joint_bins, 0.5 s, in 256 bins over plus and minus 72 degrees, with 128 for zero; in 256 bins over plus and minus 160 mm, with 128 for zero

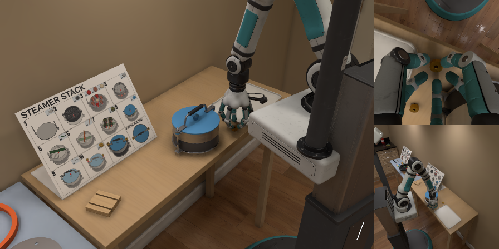R joints -13 24 140 0 16 -61, 378 77 918, -1 0 -100, 28 96 0, 37, tips 0 -31 146, 23 -8 145, 14 20 145, -14 20 145, -23 -7 145. Torso joints 774. Base. Camera -522 874 1763, 68 -44 -58, -55 -83 -2

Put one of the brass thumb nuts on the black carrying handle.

128 128 128 128 128 128 67 128 130 127 128 128 128 128 129 128 128 129 128 128 128 128 128 128 128 128
